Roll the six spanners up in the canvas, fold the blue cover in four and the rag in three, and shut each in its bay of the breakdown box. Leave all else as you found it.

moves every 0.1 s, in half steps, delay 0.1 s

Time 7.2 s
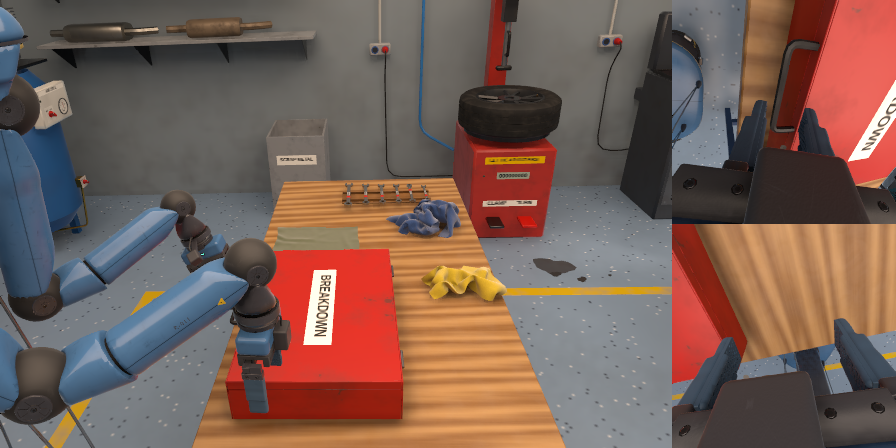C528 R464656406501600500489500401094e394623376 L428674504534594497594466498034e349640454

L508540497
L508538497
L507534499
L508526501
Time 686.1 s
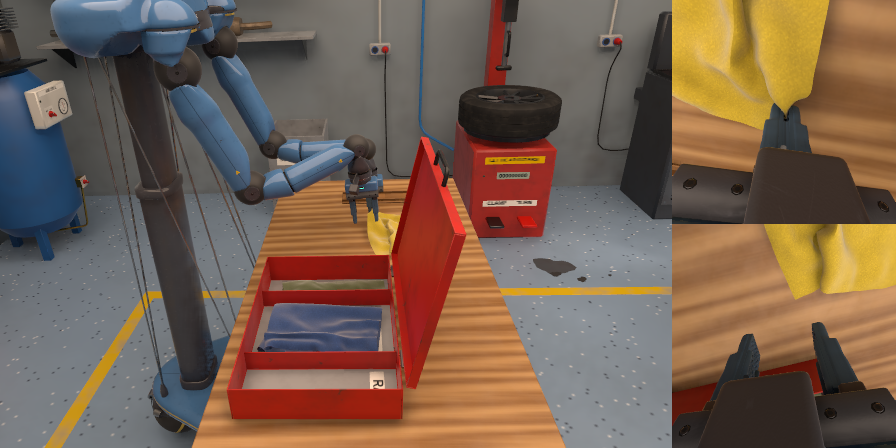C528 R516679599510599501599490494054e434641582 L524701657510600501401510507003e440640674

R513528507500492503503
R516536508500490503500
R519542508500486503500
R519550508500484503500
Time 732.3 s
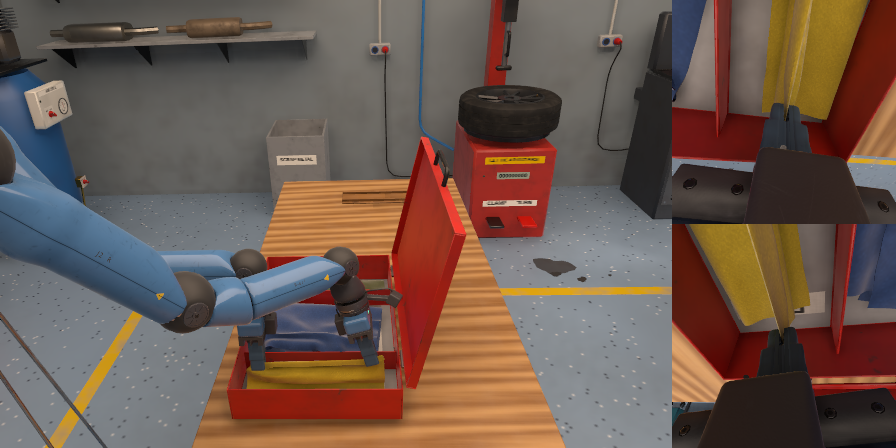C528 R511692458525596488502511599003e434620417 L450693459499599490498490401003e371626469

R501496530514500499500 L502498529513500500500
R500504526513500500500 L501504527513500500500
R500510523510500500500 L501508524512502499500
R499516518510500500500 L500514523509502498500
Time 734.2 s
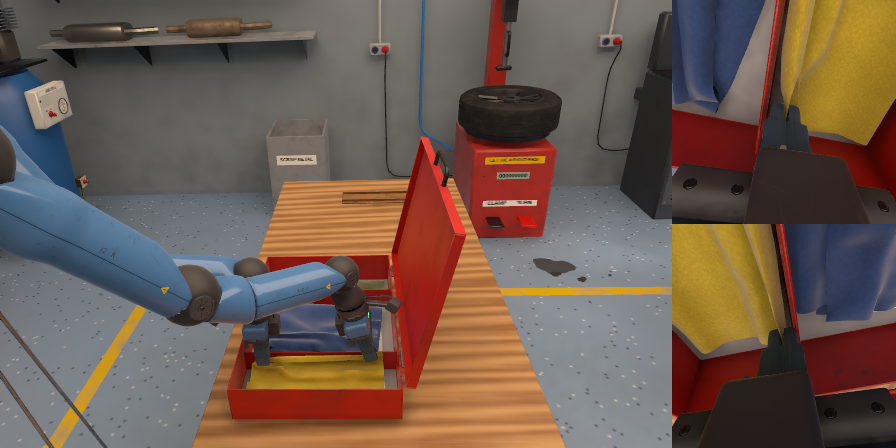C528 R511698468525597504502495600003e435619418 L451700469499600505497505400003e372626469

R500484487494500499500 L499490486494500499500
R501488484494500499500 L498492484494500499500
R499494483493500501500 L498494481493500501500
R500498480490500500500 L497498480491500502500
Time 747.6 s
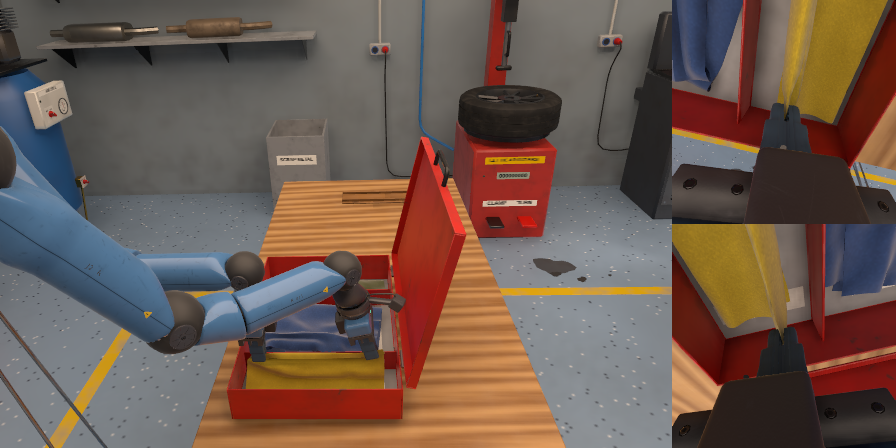C528 R511690460523597509502490599003e430625410 L450690461499599511497511401003e371626465

R498528527507500499500 L501528527506500498500
R498526524506500498500 L498524524504500499500
R499522521504500499500 L499518518504500499500
R499514516503500500500 L498514514504500499500
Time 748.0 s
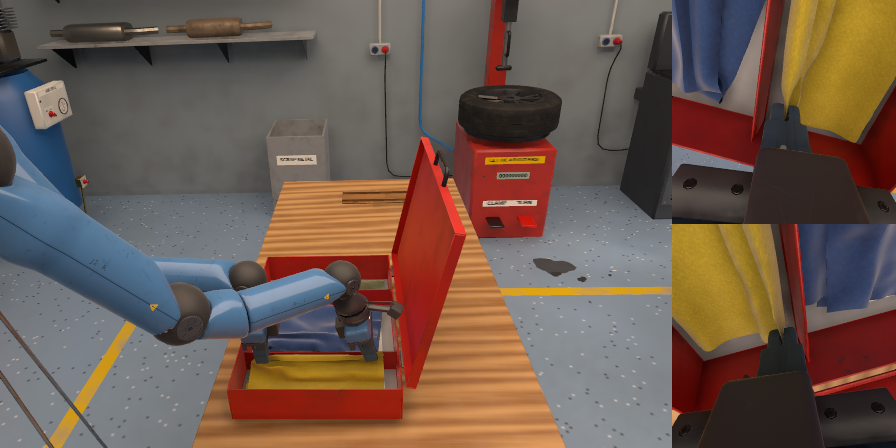C528 R510696466524596514502485599003e432623413 L451697467500599516498515401003e372626466

R502506509503500500500 L500510510
R501504504 L498506507
hold
hold
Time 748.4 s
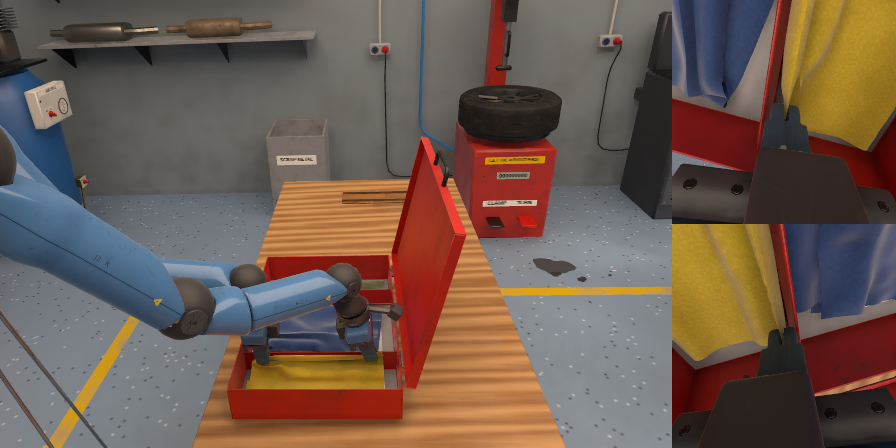C528 R511698468523596515502484599003e433621414 L450699469500599517498517401003e372626467

hold
R499502496 L500500497
R499504493 L501502494501500502500
R501504489 L500504490
R501504484 L500506487
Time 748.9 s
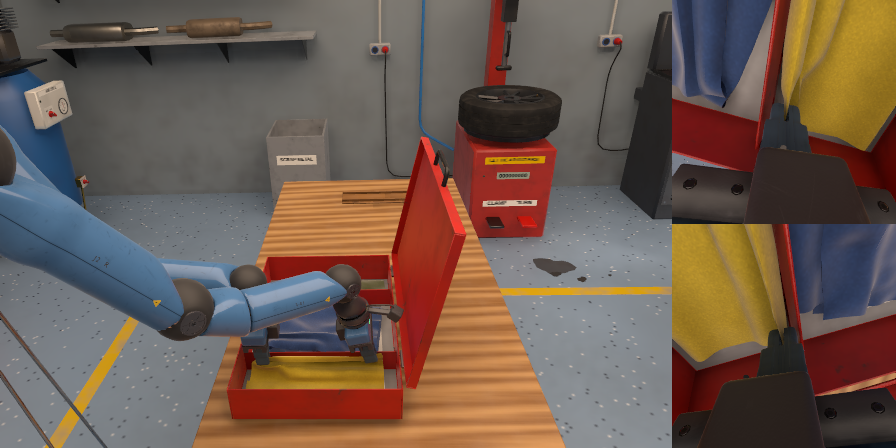C528 R511698468524596515502484599003e433622414 L450699469499599517498517402003e372625466

R499506483 L499506486
R499506483 L499506486
R498506484 L498508484
R496508482 L498510484
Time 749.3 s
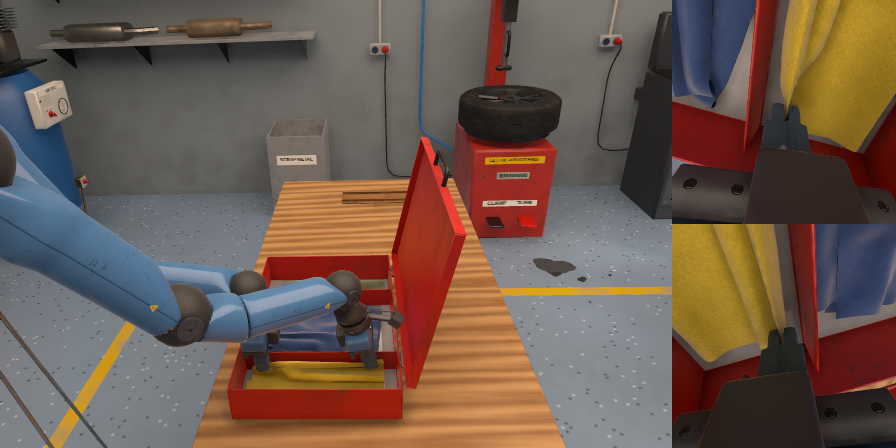C528 R511700464524596515502484599003e432623411 L451701465499598517498517402003e373625465

R498510481 L499510486499500498500
R501512482 L501508484497500500500
R501510484497500500500 L499510486497500500500
R499510486 L500510487497500500500
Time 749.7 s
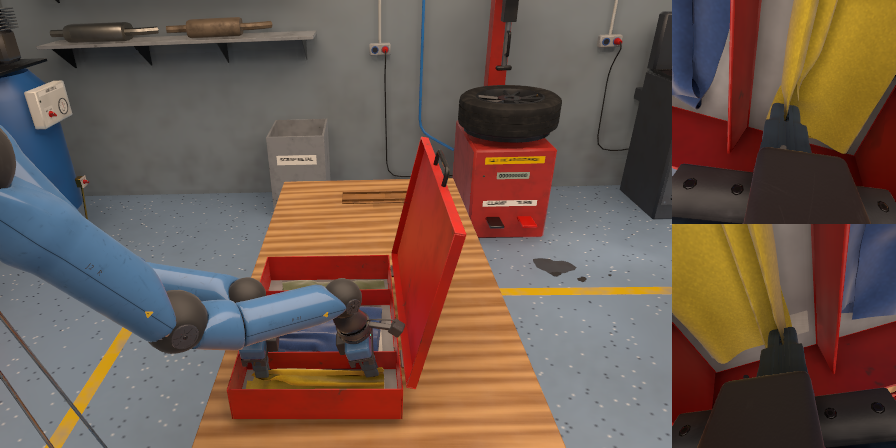C528 R510702460524596515502484599003e431624410 L450703462500599516498516401003e374624464

R499508488497500500500 L498508491
R498506491497500500500 L498504494497500500500
R498504494 L498502494
hold
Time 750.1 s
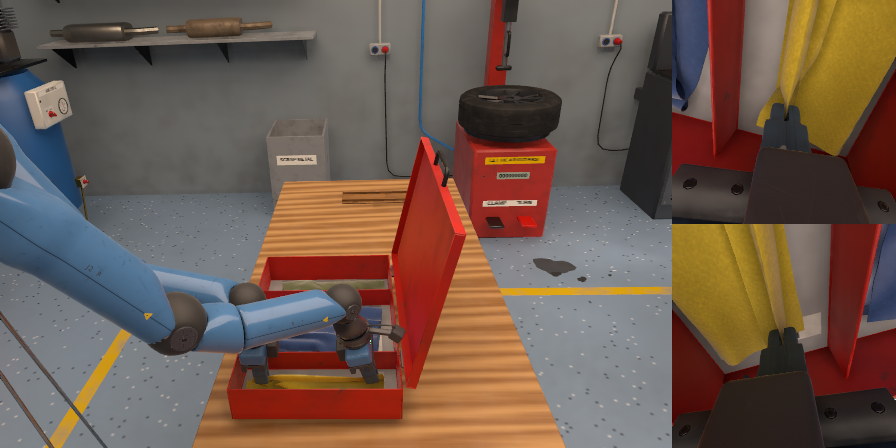C528 R510704457524596513502486599003e431625409 L450705460500599514498514401003e374624463

L499500498
R500500500
hold
L500500500
R500496500498500501500 L500498500
R500482503 L500484503498500501500
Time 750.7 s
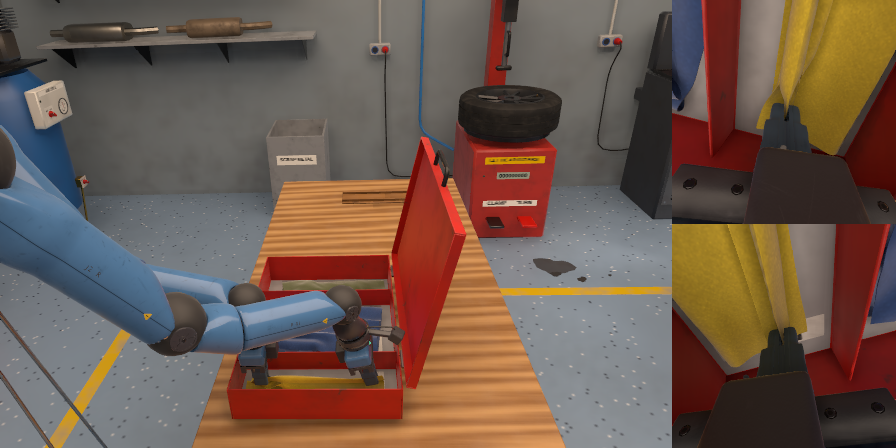C528 R510704457524596513502486599003e431625409 L450705459500599514498514401003e374624463

R498466507498500501500 L496470505496500501500
R498454507496500501500 L496460505
R499446506494498502500 L497452502496500501500
R502440499494498505500 L501444494494500502500
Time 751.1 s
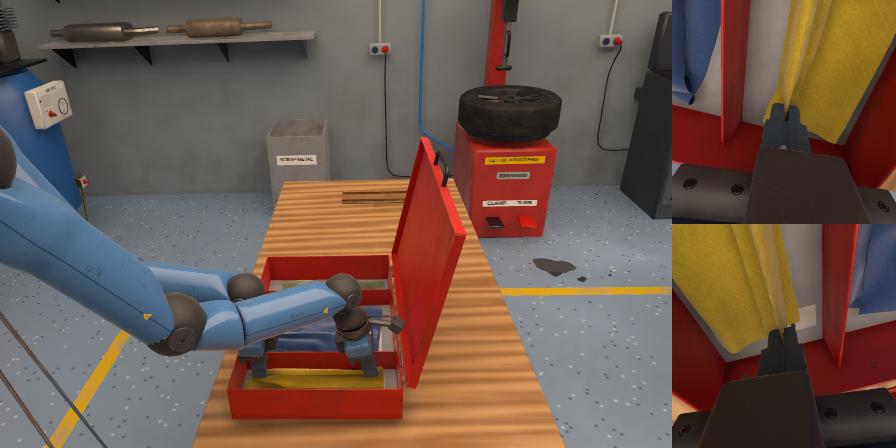C528 R510698458523597511503488599003e430625409 L450699460500599512498512401003e372626464

R505438491494500505500 L503440488496500501500
R506442485495500504500 L501442484496500501500
R502448483495500504500 L496450482496500501500
R502458483 L495462484496500501500
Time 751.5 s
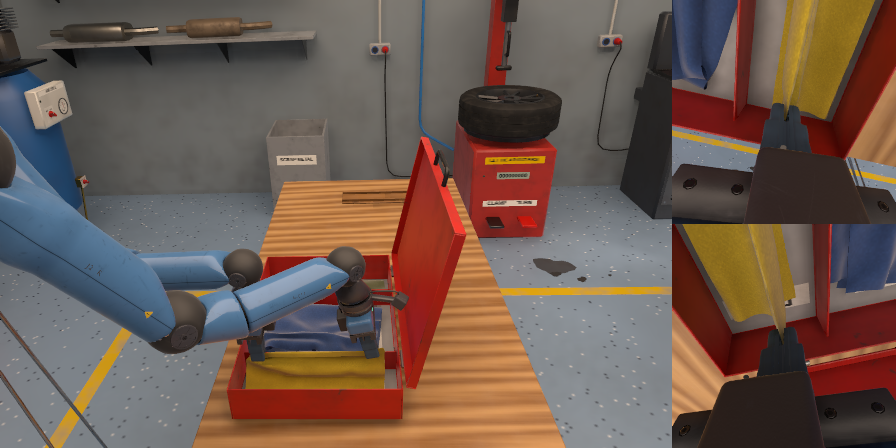C528 R511684457520598507502493600003e431624409 L450686458500600508497508400003e371626465

R503470485497500502500 L497472487
R500480487 L498482491
R500484490 L499490493498500501500
L499496496
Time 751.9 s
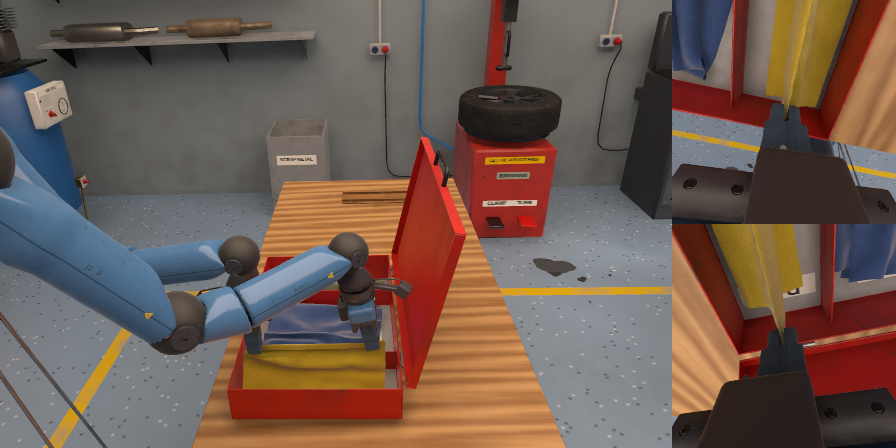C528 R510677453518598505502495600003e431625409 L450679455499600506497506400003e371626464

hold
R502500499
hold
hold
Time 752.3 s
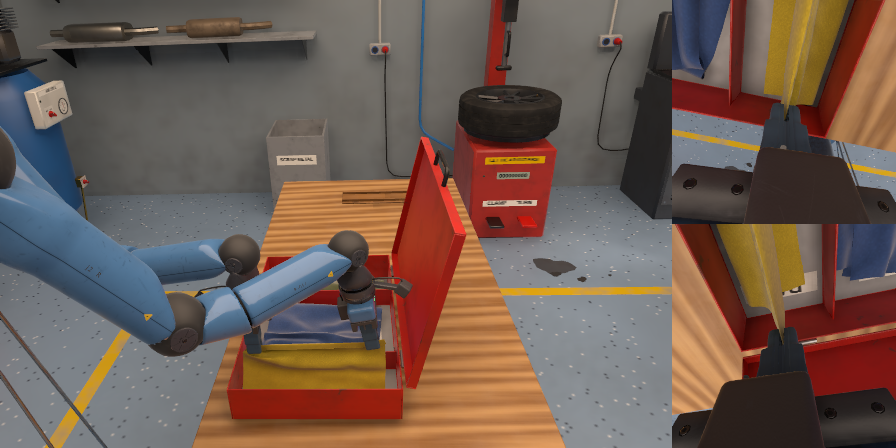C528 R511676453518598505502495600003e431625408 L450679455499600505497505400003e371626464

hold
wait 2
R503500500 L497500500
L496500498
R503498500 L493500498
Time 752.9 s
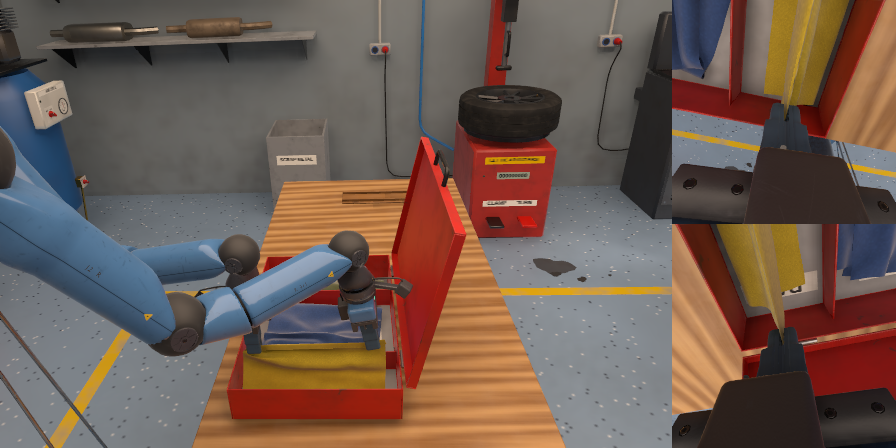C528 R511676453518598505502495600003e432624409 L450679454499600505497505400003e371626464

R504500499
hold
hold
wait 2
R502508509505500496500 L496512508506500501500
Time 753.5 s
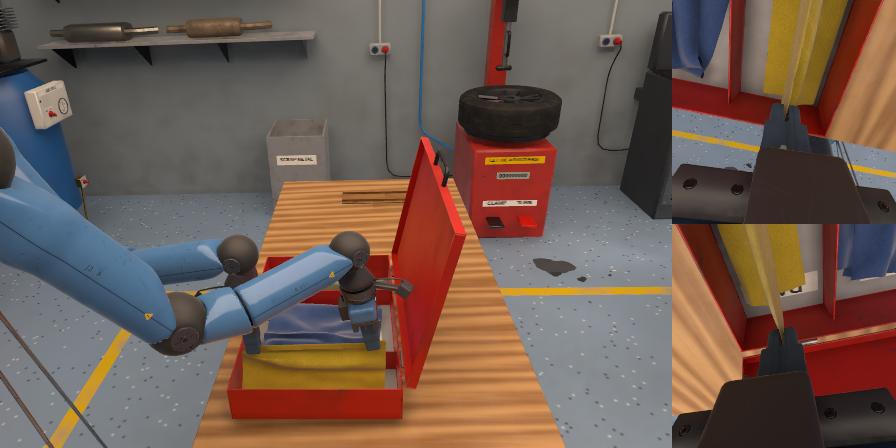C528 R511677452517598505502495600003e432624409 L449679454500600505497505400003e371626464

R502522519510500497500 L495524516511500501500
R502532526515500496500 L496532524516500501500
R505536529519502495500 L497536528520500500500
R506538531522502496500 L497536528523500500500
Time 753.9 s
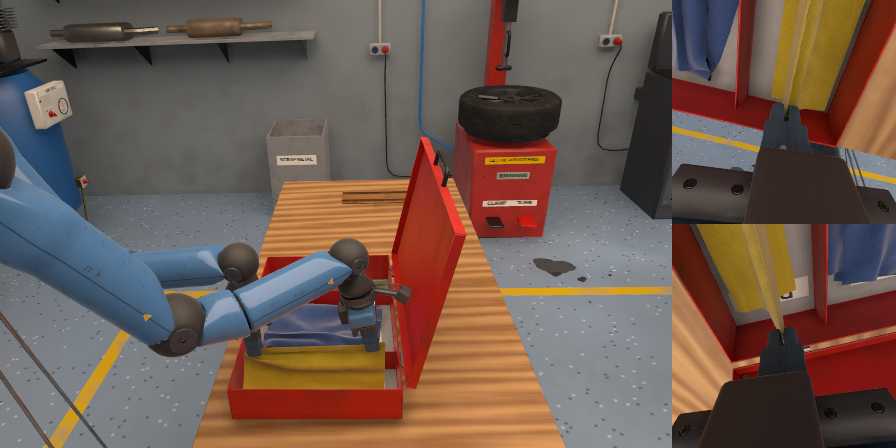C528 R511682457519597513502487599003e431625408 L449684458500599514497514401003e370626463

R505538529525500496500 L498534527523500500500
R503532530525500496500 L499530528524500499500
R503526530526500498500 L499528528524500499500
R502522526523500497500 L498524524523498500500
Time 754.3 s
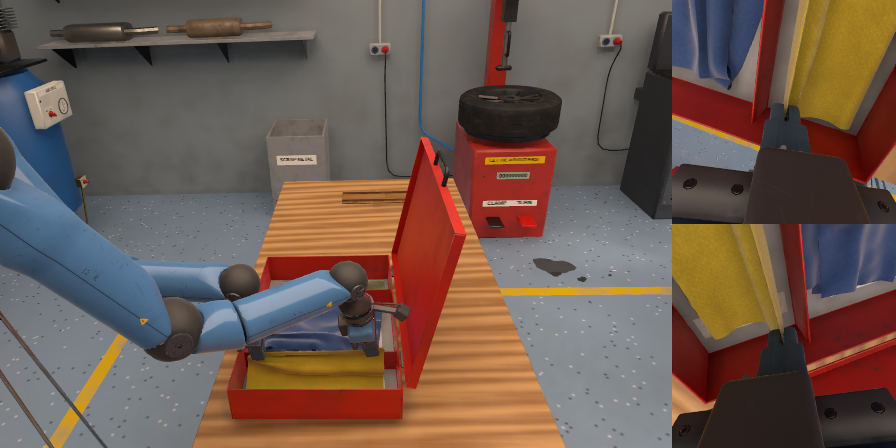C528 R511689463520594527502472596003e430626407 L450691464501596529497529404003e371626462

R502522519522502498500 L498522520523500500500
R502520516519502498500 L498518517517500499500
R501516512516500498500 L500516513514500499500
R503512508512500499500 L500512510511500501500
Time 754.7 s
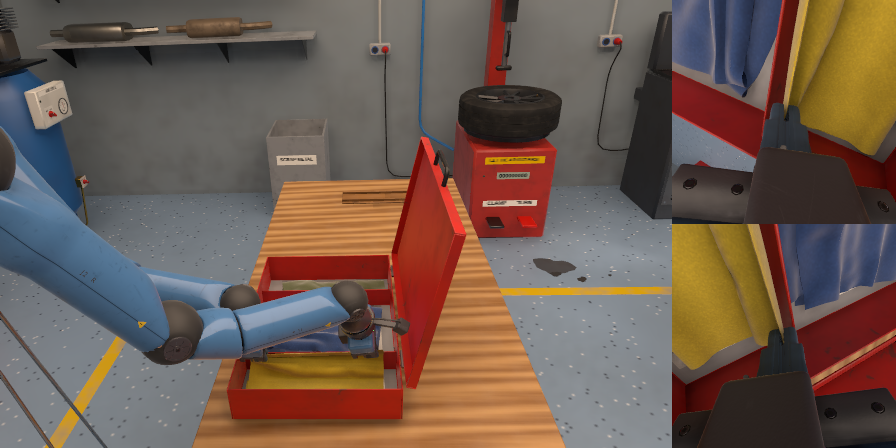C528 R511694468520589542502457590003e430626405 L450696469501590544498544410003e373624460

R504510505509500498500 L501510507508500501500
R502506503 L499506506
R500506500 L497504502503500500500
R502502499502502499500
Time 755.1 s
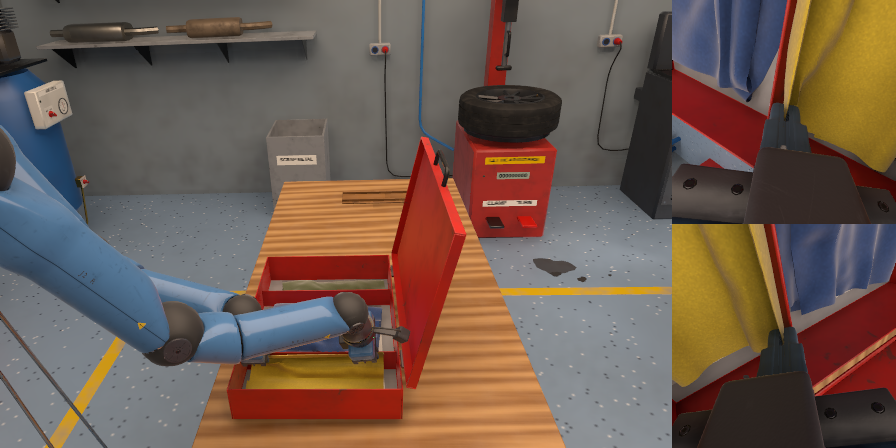C528 R511697469521586548502451587003e430626405 L450698471501587549498549413003e375623459

hold
hold
R501490502494500499500 L500494500494500499500
R500480500487500500500 L500488500487500500500
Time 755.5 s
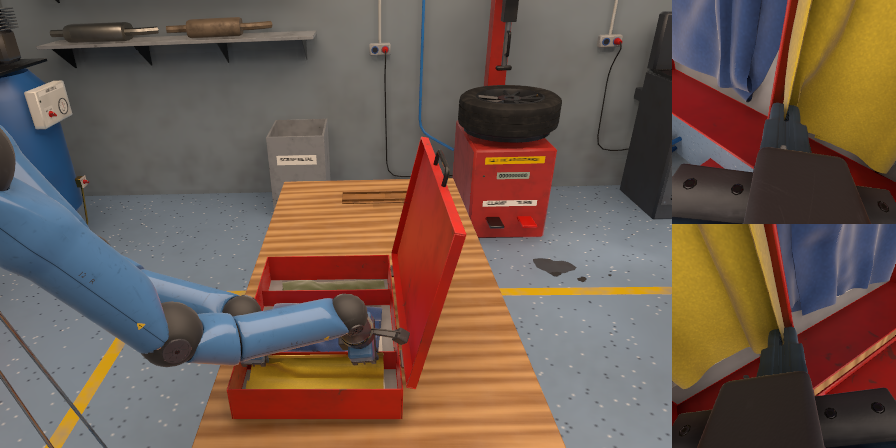C528 R511697469521586547502451587003e430626405 L450698471501587549498549413003e374623460

R502476499482500499500 L498482501483500501500
R500474500479502499500 L500478500478500502500
R500476500478502497500 L499480498478500502500
R500482497476500498500 L497484500478500502500
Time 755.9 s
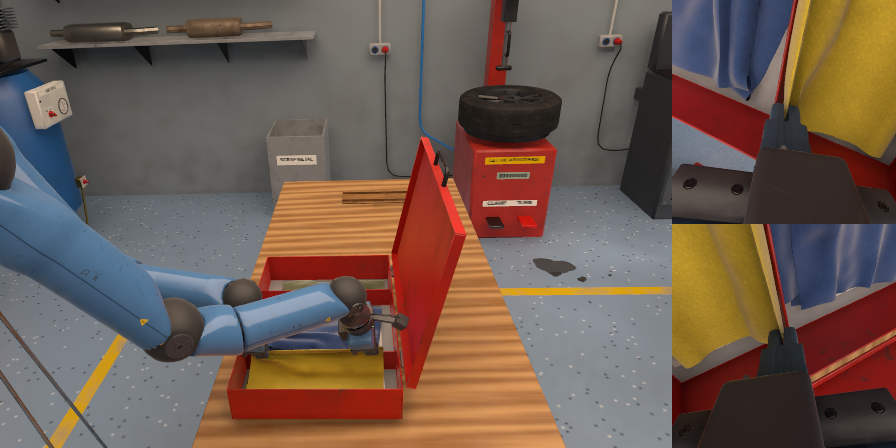C528 R511693469521590537502462592003e430626407 L450695471501593538498538407003e372625462

R501488492476500498500 L499488493476500501500
R501492484476502498500 L500492487477498503500
R500494480479502499500 L498496481480500500500
R500498474479500499500 L497498477480500500500
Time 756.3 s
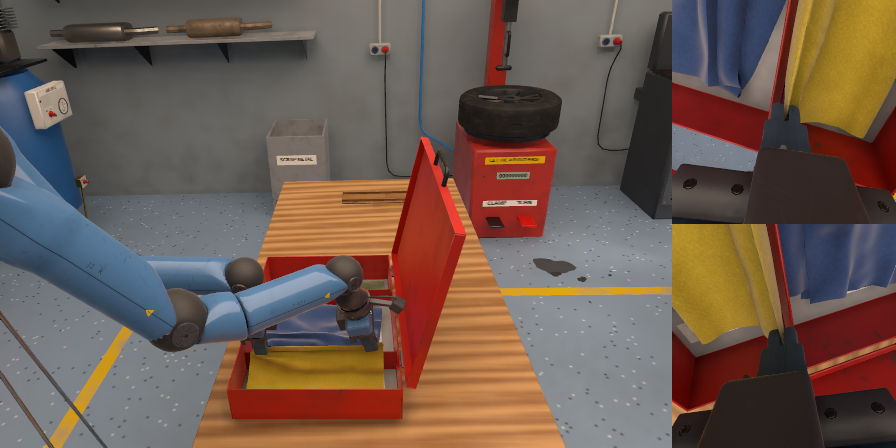C528 R511690467523595520502479598003e431624411 L450692469500598521498521402003e371626466

R499502473480500500500 L496502472481500502500
R498504471482500499500 L498504471483500501500
R497508470483500501500 L498508471483500501500
R497514467483500501500 L499510473483500501500
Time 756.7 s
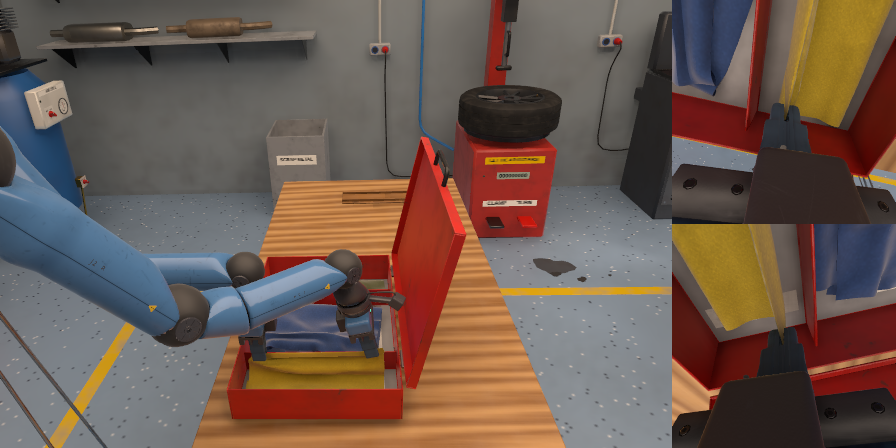C528 R511690461523597506502494600003e431623412 L450692463500600507497507400003e370626466

R498518468483500501500 L500512474483500501500
R498520474484500499500 L499516476484498502500
R497520477484500499500 L499520476486500501500
R497520477484500499500 L498520478484500499500
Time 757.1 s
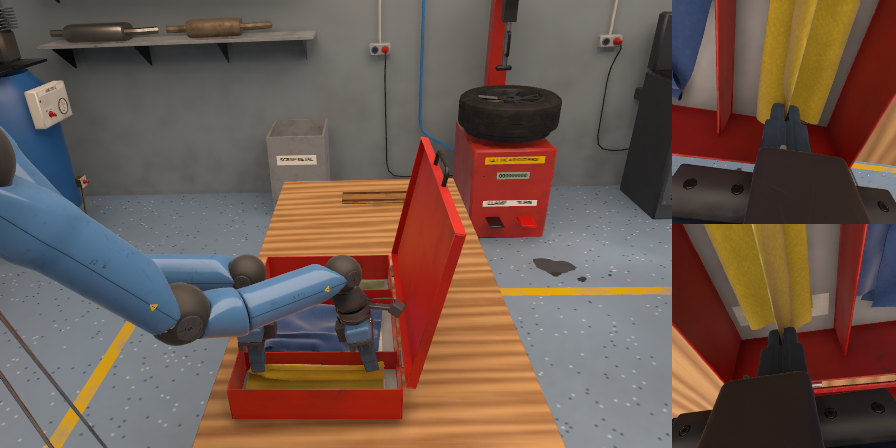C528 R510694454523597494502506600003e432623413 L450695457499600495498494400003e371626467

R500520480486500501500 L500520480484500499500
R502522483486500501500 L498520481486500501500
R501520484487500500500 L499518486487500500500
R497516487489500499500 L500516490487500500500
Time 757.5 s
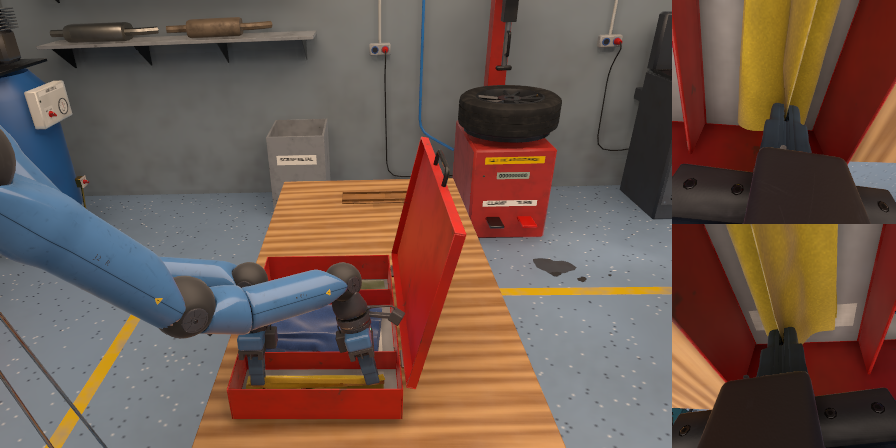C528 R510699450522596482502518598003e434621415 L450700452498599483498483401003e372626468

R497514490490500500500 L498512494490500500500
R499512493493500501500 L500510497494500499500
L499506498497500500500
hold
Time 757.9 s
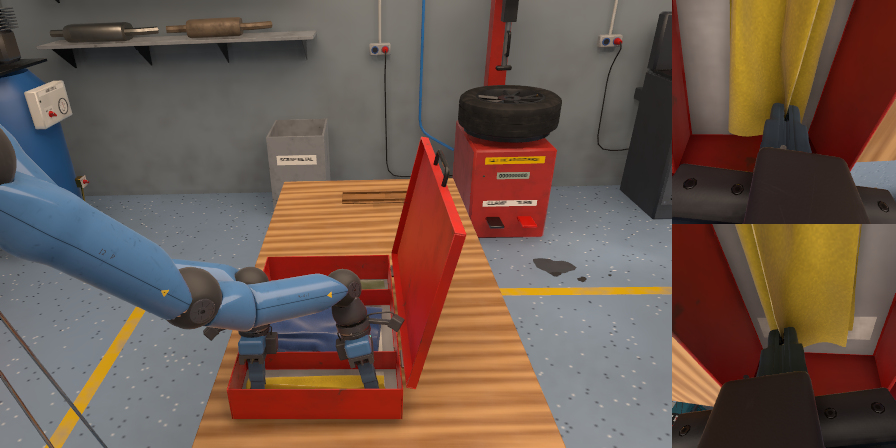C528 R510702447522594475502525597003e436618417 L450703451499597476498476403003e373625469

hold
hold
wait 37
R499500498500500500514 L499498498500500500514
hold
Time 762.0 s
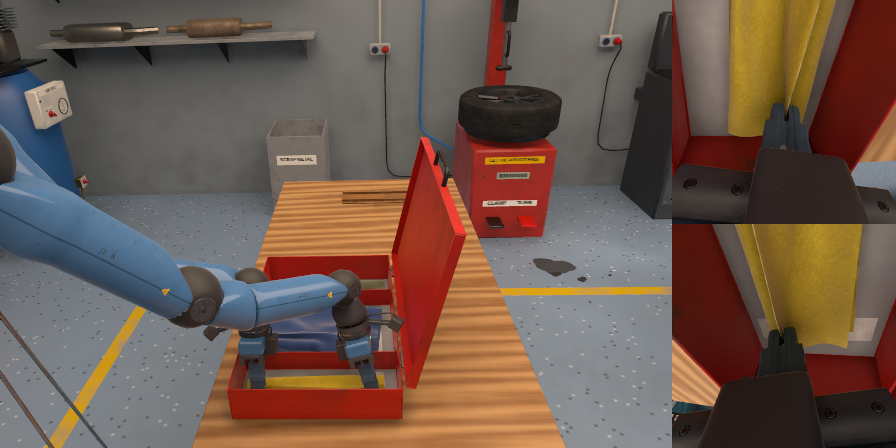C528 R510702447522594475502525597003e436618417 L450703451499597476498476403003e373625469

R499500496 L499500496
R499498493500500500521 L499500493500500500521
R499498493 L499498493
R499498493 L501498494
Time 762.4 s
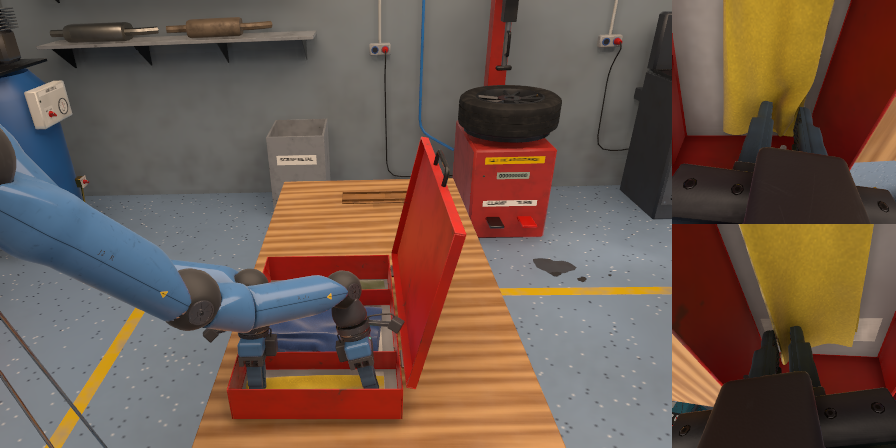C528 R510702446522594476502525597021e436619417 L449703450498597476498476403024e373625468

hold
hold
hold
R499486506503500500500 L500488503503500500500
R500472510508500501500 L501476504507500499500
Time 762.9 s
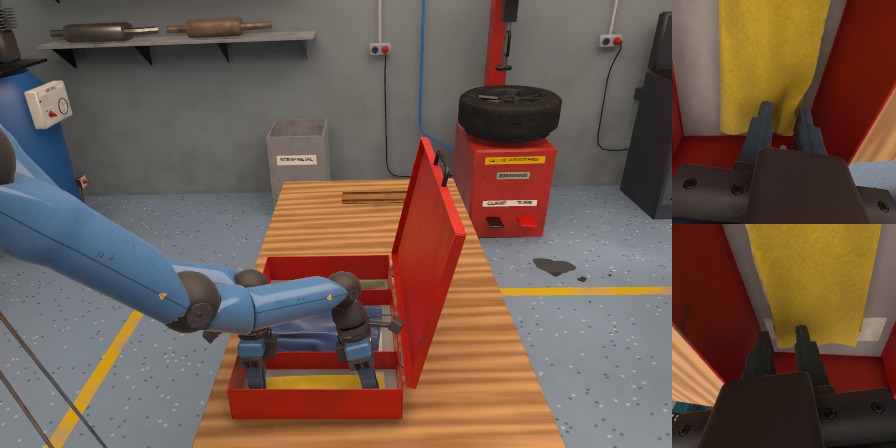C528 R510702446522594475502525597024e435620416 L449703449499597476498476403024e373625468

R497460512513500500500 L501468507512500499500
R497452515514500502500 L500464510514500499500
R495444516515500503500 L501458512516500501500
R491438517517500502500 L504454515518500501500
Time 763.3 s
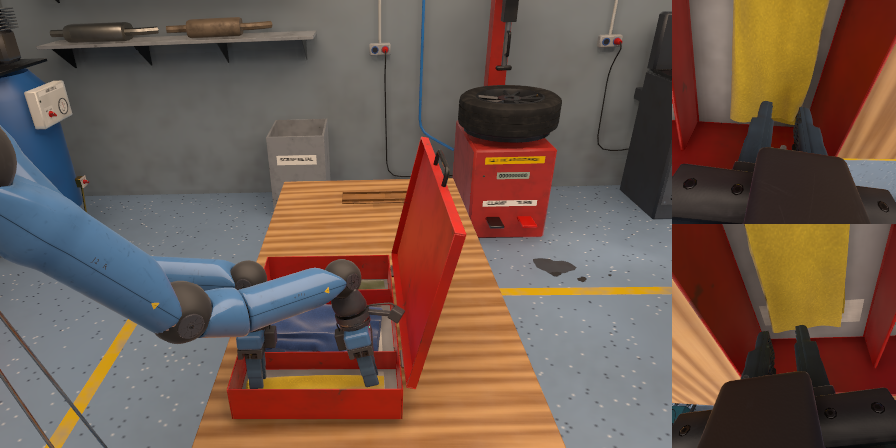C528 R509692449521597485502515599024e431623412 L450696451499599486498486401024e371626467

R489444516516500501500 L505458516517500499500
R491454515514500502500 L503466513513500500500
R491466512511500501500 L501472507510500500500
R495474509508500501500 L501478504507500499500
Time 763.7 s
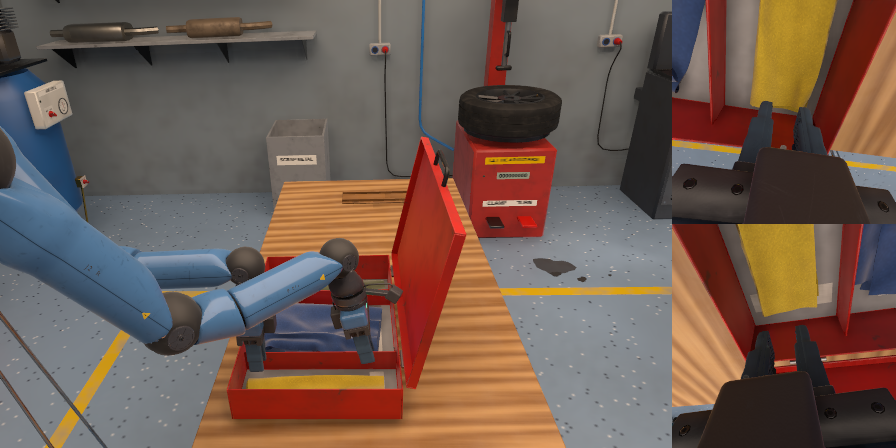C528 R507682452520598496502504600024e429625410 L451688454499600496498496400024e371626466

R496484505 L500490503506500501500
hold
R500500500 L500500500
hold
